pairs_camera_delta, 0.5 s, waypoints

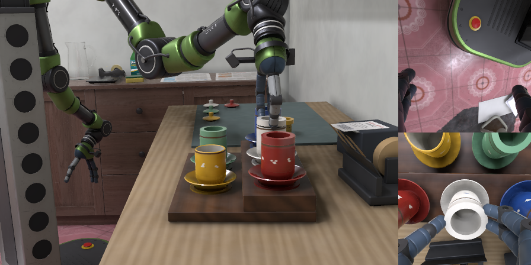R 140 -30 927, 3 97 24, -3 -23 97, 49, tips 0 -33 145, 12 32 146, -12 34 146. L -489 194 1957, -12 99 -3, -56 -9 -82, 126, tips 0 75 145, 12 -74 147, -12 -74 147. Base. Camera 1114, -3 -97 -23

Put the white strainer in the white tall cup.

R: position x=+1 y=+5 z=+1 rotation rx=-0.1 ry=+0.0 rz=-0.1 grip=+4 thumb thumb_x=+0 thumb_y=-3 thumb_z=+0 index index_x=+0 index_y=+3 index_z=+0 middle middle_x=+0 middle_y=+3 middle_z=+0 | L: rotation rx=+0.0 ry=+0.0 rz=-0.1 | base forward=+0 left=+0 turn_left=+0.0
